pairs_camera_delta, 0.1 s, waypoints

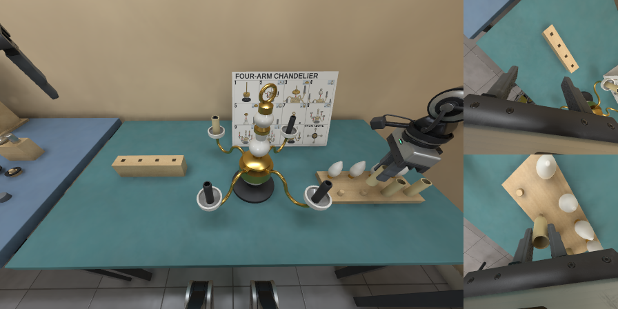R 422 51 438, 0 70 72, 40 -65 64, 25. L -354 -91 256, -8 53 84, 77 -50 40, 76. Base. Head 0 46. Camera 477, 0 -70 -72

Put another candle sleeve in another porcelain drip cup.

R: position x=-36 y=-68 z=-31 rotation rx=+0.1 ry=-0.8 rz=-0.1 grip=-25 | L: position x=+1 y=-1 z=+1 rotation rx=+0.0 ry=+0.3 rz=+0.1 | base forward=+0 left=+0 turn_left=+0.0 | head pan=+0.1 tilt=-0.2
